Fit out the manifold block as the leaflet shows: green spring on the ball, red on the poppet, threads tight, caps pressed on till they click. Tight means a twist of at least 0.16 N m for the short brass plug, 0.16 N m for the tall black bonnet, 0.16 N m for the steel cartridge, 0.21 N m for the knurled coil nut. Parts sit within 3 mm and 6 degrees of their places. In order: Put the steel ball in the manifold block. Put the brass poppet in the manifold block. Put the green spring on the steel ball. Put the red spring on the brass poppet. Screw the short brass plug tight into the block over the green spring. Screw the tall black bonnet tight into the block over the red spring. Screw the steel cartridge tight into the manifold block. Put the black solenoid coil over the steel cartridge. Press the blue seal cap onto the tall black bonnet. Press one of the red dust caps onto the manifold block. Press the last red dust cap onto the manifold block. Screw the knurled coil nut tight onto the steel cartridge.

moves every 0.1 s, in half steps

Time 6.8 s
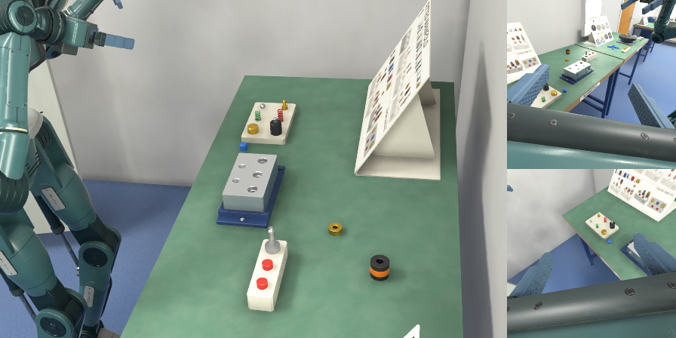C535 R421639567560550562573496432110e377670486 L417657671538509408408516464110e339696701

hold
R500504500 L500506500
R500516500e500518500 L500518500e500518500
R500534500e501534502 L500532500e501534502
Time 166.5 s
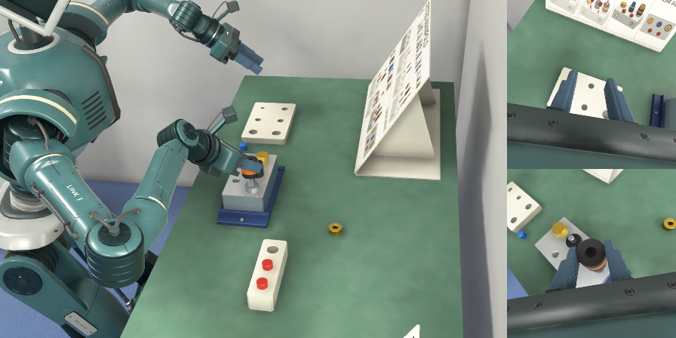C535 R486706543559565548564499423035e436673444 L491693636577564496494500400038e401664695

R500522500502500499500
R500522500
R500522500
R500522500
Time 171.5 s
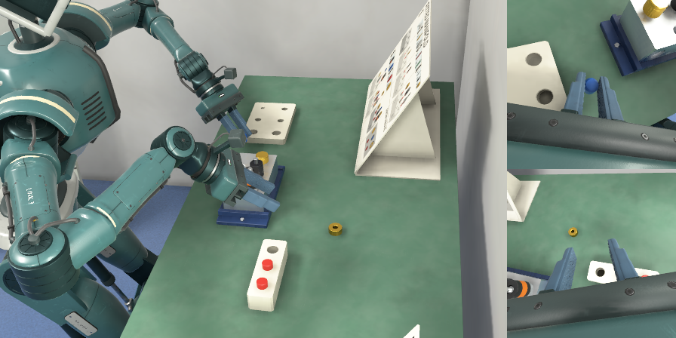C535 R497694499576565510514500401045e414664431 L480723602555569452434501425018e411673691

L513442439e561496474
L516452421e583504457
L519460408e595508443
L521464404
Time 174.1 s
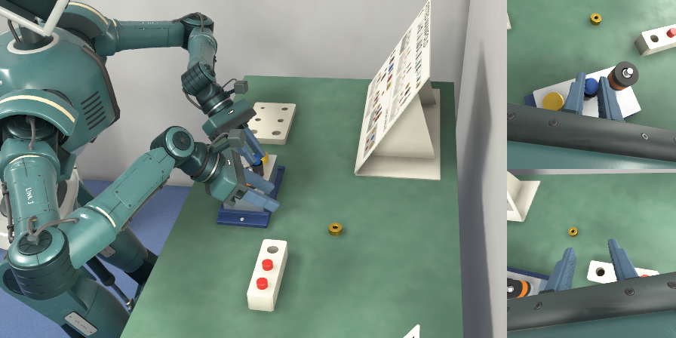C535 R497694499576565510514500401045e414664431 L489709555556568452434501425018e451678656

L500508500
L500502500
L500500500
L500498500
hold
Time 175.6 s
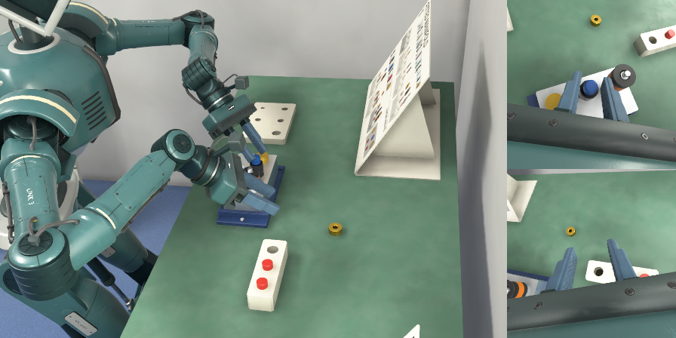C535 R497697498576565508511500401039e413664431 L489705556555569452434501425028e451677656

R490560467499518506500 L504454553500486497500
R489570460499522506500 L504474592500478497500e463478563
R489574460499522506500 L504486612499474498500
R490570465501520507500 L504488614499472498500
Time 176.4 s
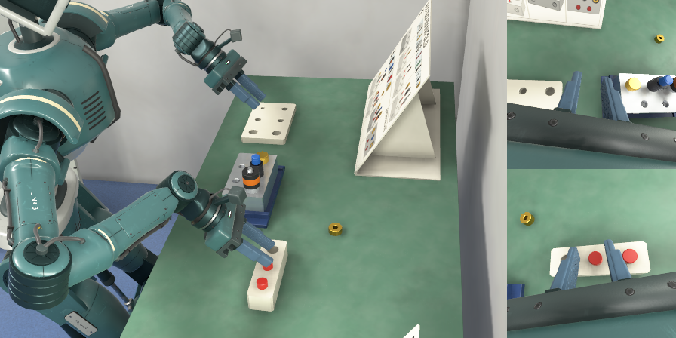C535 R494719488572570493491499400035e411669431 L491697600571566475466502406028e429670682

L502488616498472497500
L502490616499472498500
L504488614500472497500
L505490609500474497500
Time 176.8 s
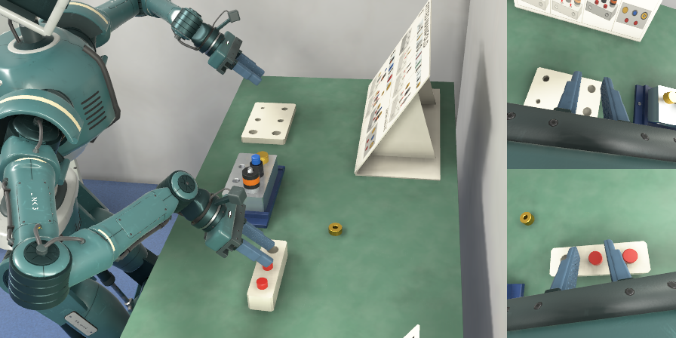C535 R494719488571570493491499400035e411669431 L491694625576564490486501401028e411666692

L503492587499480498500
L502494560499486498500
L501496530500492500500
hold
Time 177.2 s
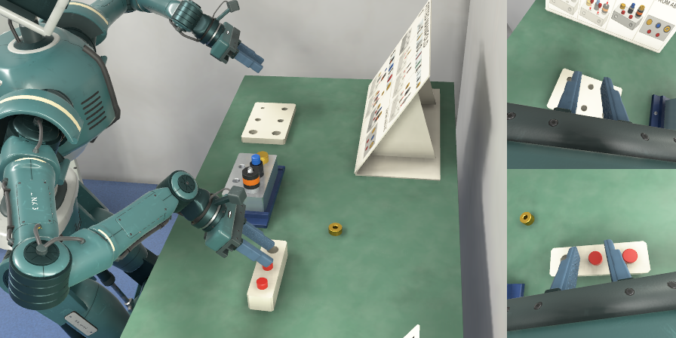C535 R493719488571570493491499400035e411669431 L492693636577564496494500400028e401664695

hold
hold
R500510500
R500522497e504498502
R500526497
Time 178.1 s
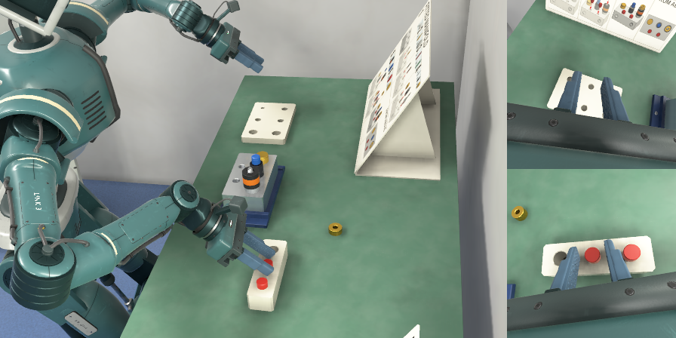C535 R493724487572570493491499400035e412669431 L492693636577564496494500400028e401664695

R500500500499500498474
hold
R500500500500500500500
hold
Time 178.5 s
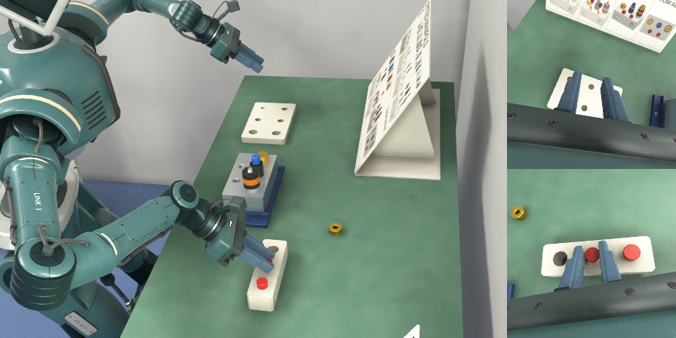C535 R493724487572569493491499400020e412669431 L492693636577564496494500400028e401664695

hold
hold
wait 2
R501474502
R500446503
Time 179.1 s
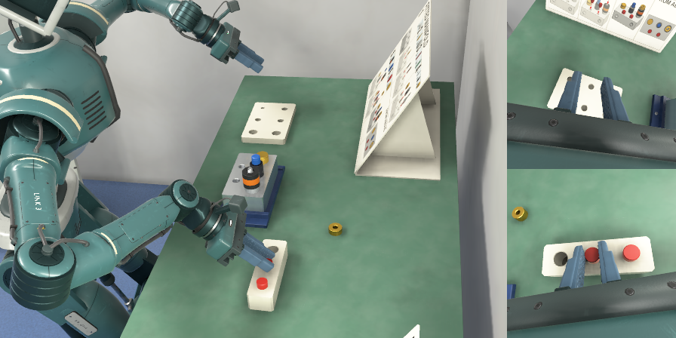C535 R494722487572569493491499400020e412669431 L492693636577564496494500400028e401664695

R499432511500496500500
R496428521500494500500
R493430539500488500500
R490436559500484500500
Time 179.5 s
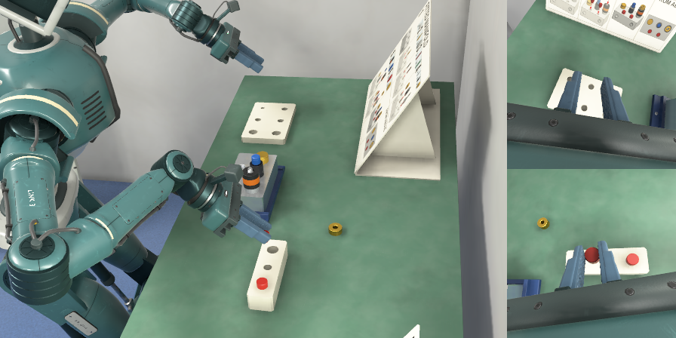C535 R493709491572569496495499400020e412666431 L492693636577564496495500400028e401664695

R488450578500478500500
R485464594500472500500e557500524
R482476606500468500500
R480482610500468500500
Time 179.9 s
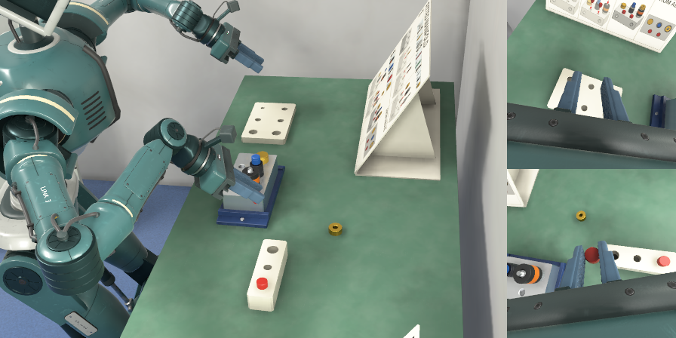C535 R490699512571569511516499401020e424666436 L492693636577564496495500400028e401664695

R480486613500468500500
R480486613500468500500
R481486612500468500500e574502558
R479488611500466500500e569498565
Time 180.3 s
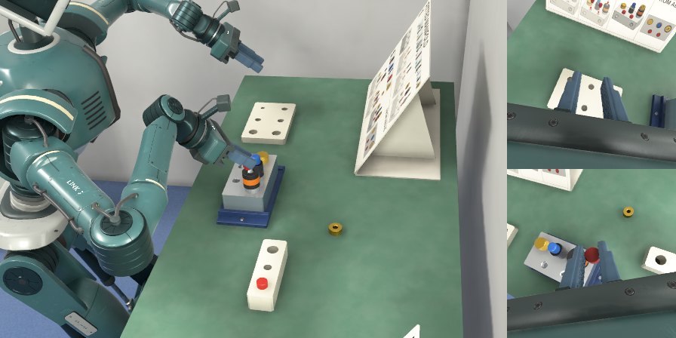C535 R486696536567570527538499408020e441668447 L492693636577564496495501400028e401664695

R479496609502468499500e561502561
R481508602502470499500
R483528588500474500500
R485548571501478502500
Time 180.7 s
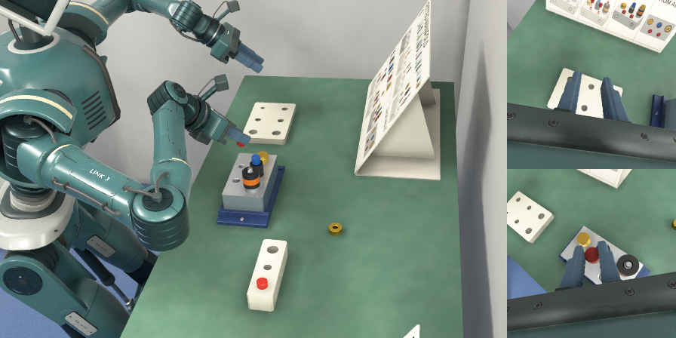C535 R482698558559569541558499418020e453670461 L492693636577564496495500400028e401664695

R489562547501486502500
R494568528500492500500
R497562512502496499500e494532505
R498550504
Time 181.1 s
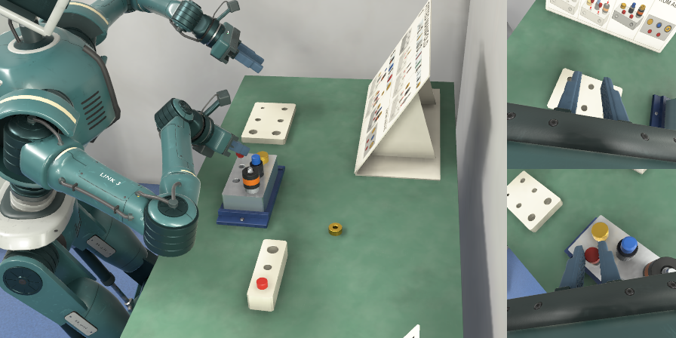C535 R480711566556569546564499423020e454679466 L492693636577564496494500400028e401664695

R500528500
R500510500
hold
hold
R500504500
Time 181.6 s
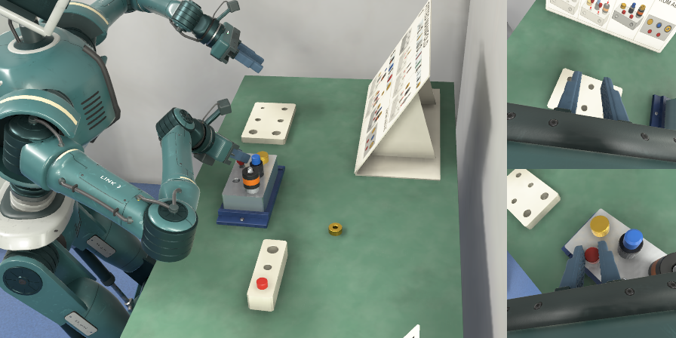C535 R480715566556569546564499423020e453681465 L492693636577564496494500400028e401664695

R500508500
R500512500
R500514500
R500514500
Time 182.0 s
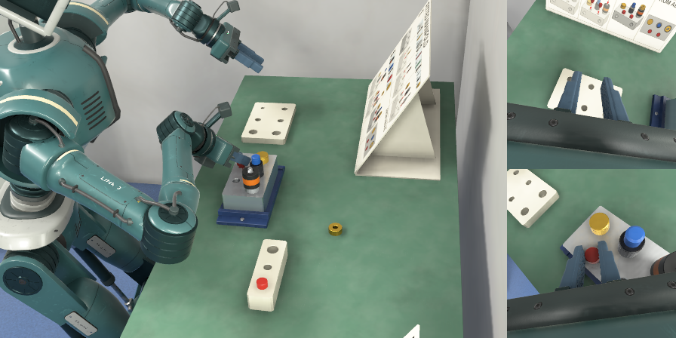C535 R480717566556569546564499423020e452682465 L492693636577564496495500400028e401664695

R500514500
R500514500
R500518500498498501500
hold
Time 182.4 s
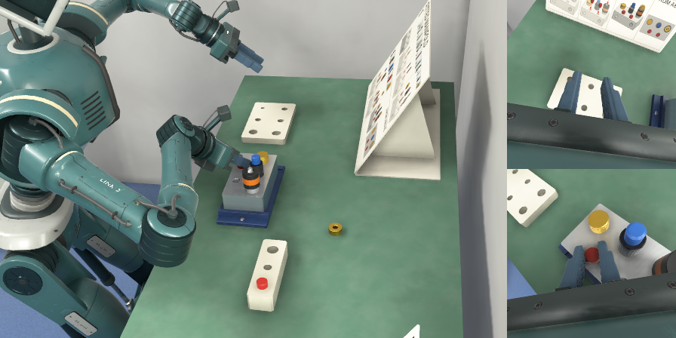C535 R480718566557568546564499423020e452683465 L491693636577564496494500400028e401664695

R500516500498500504500
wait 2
R500508500
R500502500
R500498500
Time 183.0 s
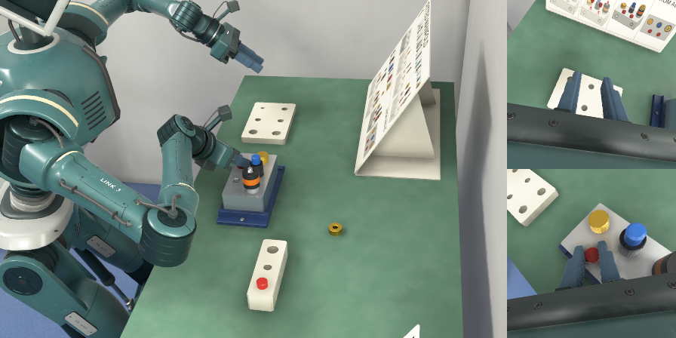C535 R480719566556569546564499423020e452683465 L492693636577564496495500400028e401664695

hold
hold
R500496500500500500514
R500496500500500500511
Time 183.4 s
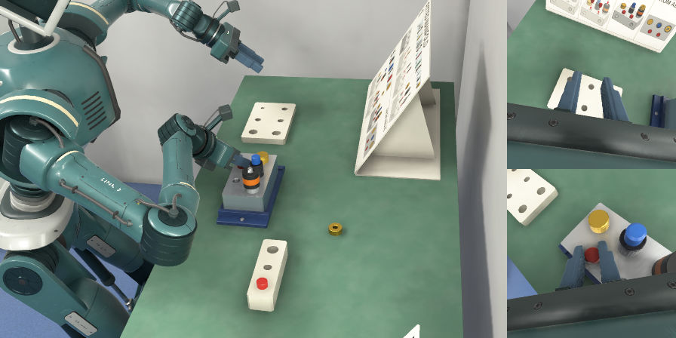C535 R480718566555569546564499423024e452683465 L492693636577564496495500400028e401664695

hold
hold
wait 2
R500474500
R500446497500502500504
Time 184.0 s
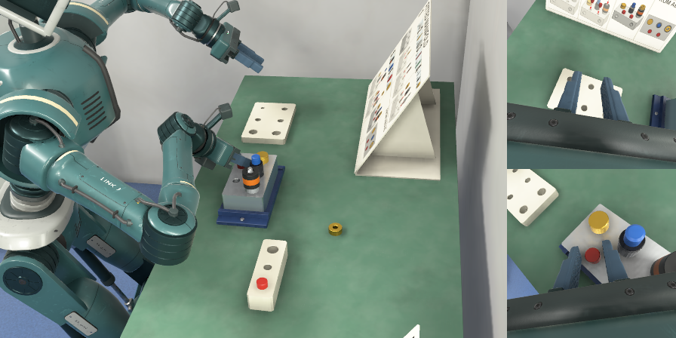C535 R480716565555569546564499423031e452682465 L492693636577564496494500400028e401664695

R500430487500504500500e509454493
R504428473500506500500
R509438447500512500500
R512458424500520500500
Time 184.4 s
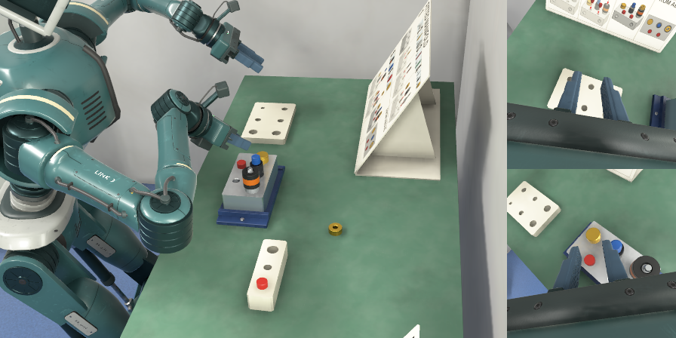C535 R481701559558569543560500420031e452672461 L492693636577564496494500400028e401664695

R514486405500524500500
R515510394500526500500e432492424
R515522386500528500500e422492427
R515528386500530500500e417494431
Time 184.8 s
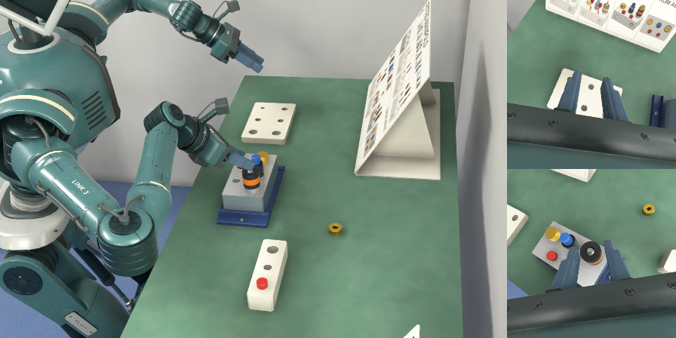C535 R484701537565569531544500410035e438670445 L492693636577564496494500400028e401664695

R516528385498530501500
R516528385498530501500
R515528386500528500500
R515528386500528500500
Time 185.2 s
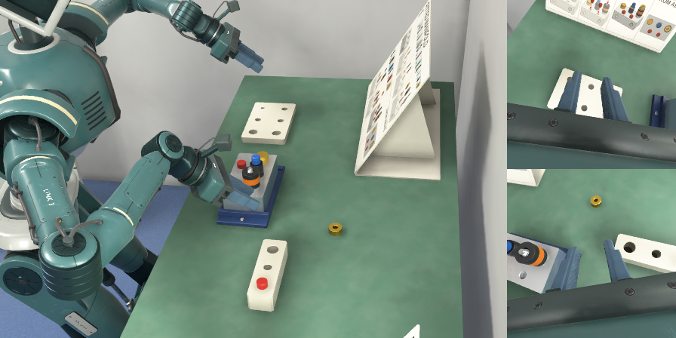C535 R487707512570569516523500403035e419668434 L492693636577564496494500400028e401664695

R515528386500530500500
R515528384499530498500
R515528386500528500500
R512528393500528500500
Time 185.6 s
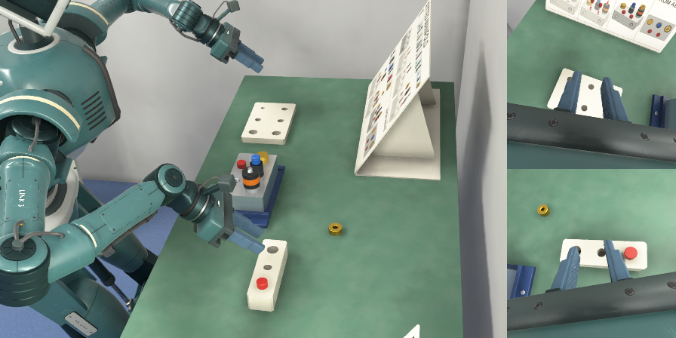C535 R490713487572569501502499400035e403664429 L492693636577564496494500400028e401664695

R509530421500520500500
R504532453498512501500
R502522480
hold
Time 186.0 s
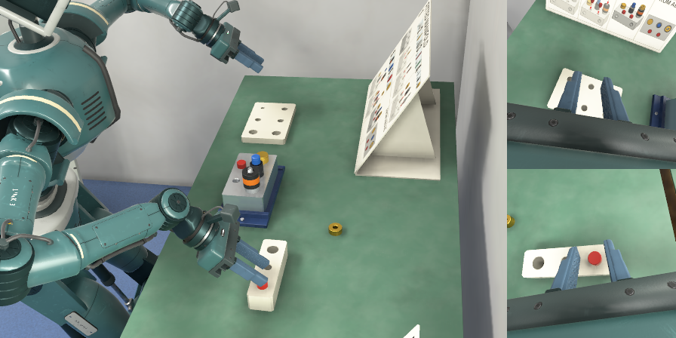C535 R491719475572569493491499400035e399663428 L492693636577564496494500400028e401664695

hold
hold
hold
R500510500
R500520500
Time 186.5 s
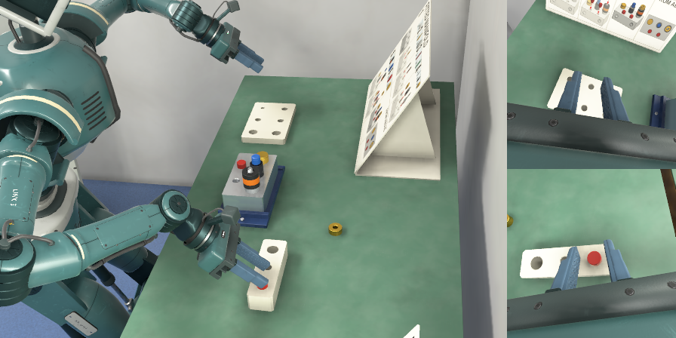C535 R491721475572569493491499400035e399663428 L492693636577564496494500400028e401664695

R500524500
R500520500
R497514500
hold
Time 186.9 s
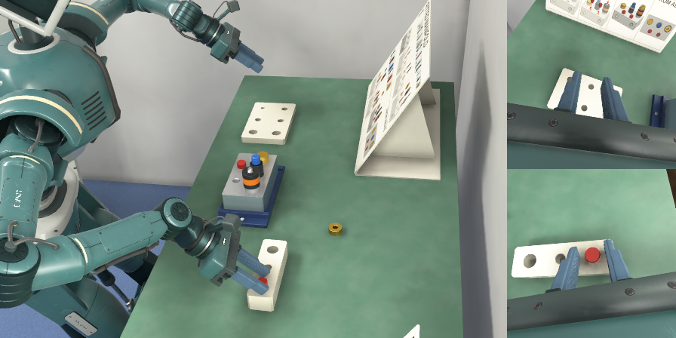C535 R491725475572570493491499400035e400664428 L492693636577564496494500400028e401664695

R500500500
R502498499502500499475
hold
R500500500
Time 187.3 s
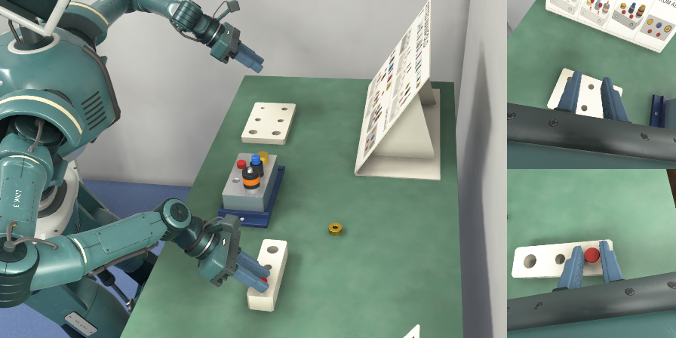C535 R491724475572569493491500400021e400664428 L492693636577564496494500400028e401664695

hold
hold
hold
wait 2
R500474503
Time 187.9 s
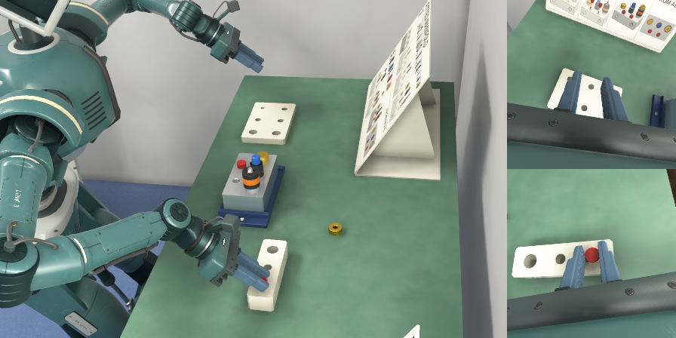C535 R491724475572569493491500400020e400664428 L492693636577564496494500400028e401664695

R499446511
R493438536
R488444566
R484456586e568516515
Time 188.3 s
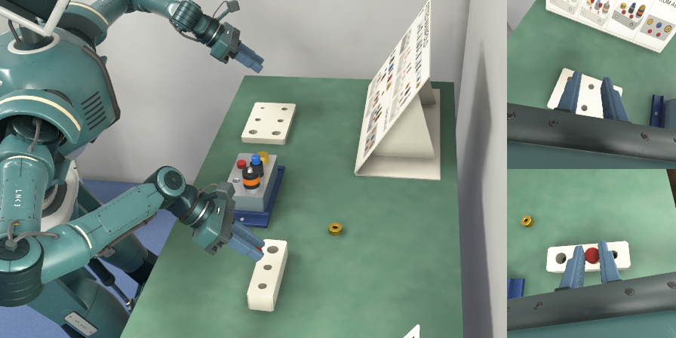C535 R489711485572569494491500400020e403664429 L492693636577564496495500400028e401664695

R483466598
R481468602
R481472605
R484470605
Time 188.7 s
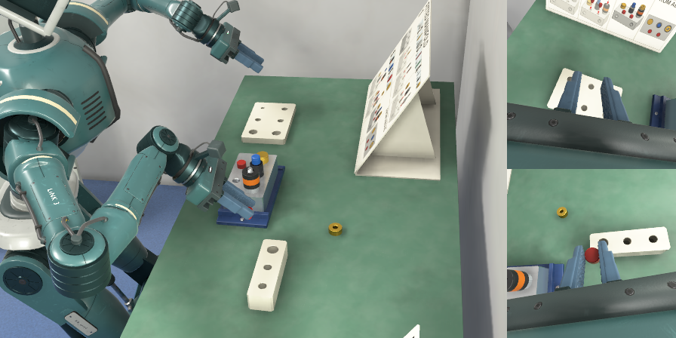C535 R485705508572569494491500400020e424669436 L492693636577564496495500400028e401664695

R482470603
R480470603e615506600
R480470603e608478611
R481478602e595450616
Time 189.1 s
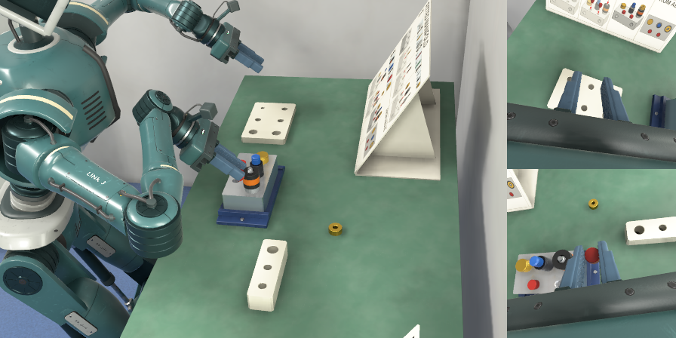C535 R481698530572569493491500400020e449670457 L492693636577564496495501400028e401664695

R481488599e576438616
R483510588e558442605
R486536575e538448593
R490558551e523464568
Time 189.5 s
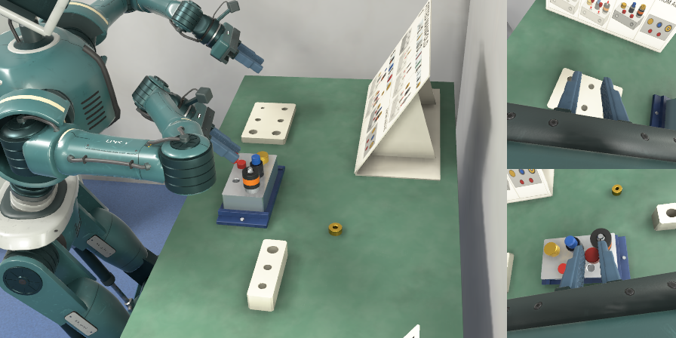C535 R478702548572569493491500400020e463658480 L492693636577564496495500400028e401664695

R494566531e513480551 L500498500
R497562512501500502500e506492533
R498552504e505494519
R498528501e502496512
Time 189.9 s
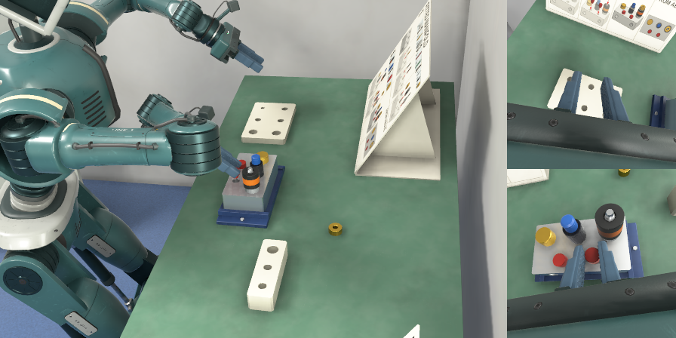C535 R477714551572569493491500400020e465655488 L492693636577564496494500400028e401664695

R500510500
hold
hold
R500502500
R501506502
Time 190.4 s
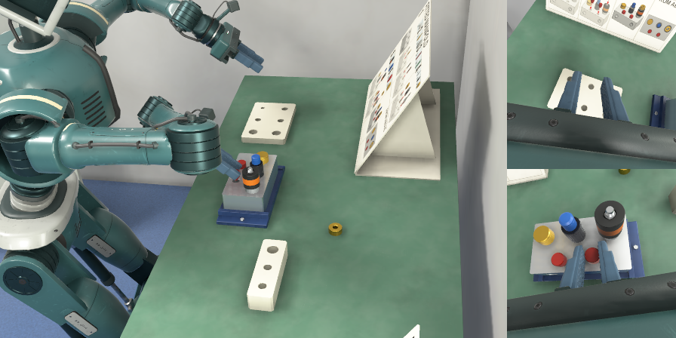C535 R477715551572569494491500400020e465655488 L492693636577564496494500400028e401664695

R501510502
R501512502
R500514500
R500514500
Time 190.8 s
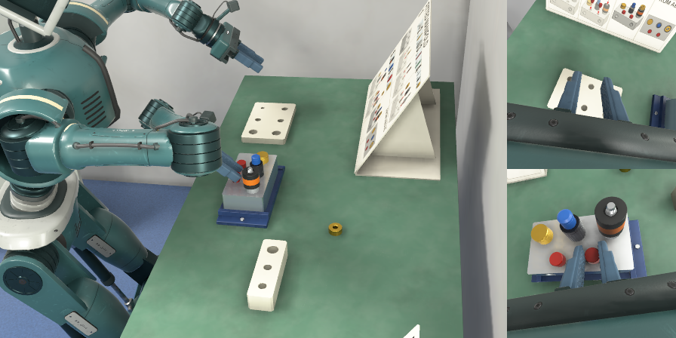C535 R477717551572569493491500400020e465656489 L491693636577564496495500400028e401664695

R500518500
R500518500
hold
hold
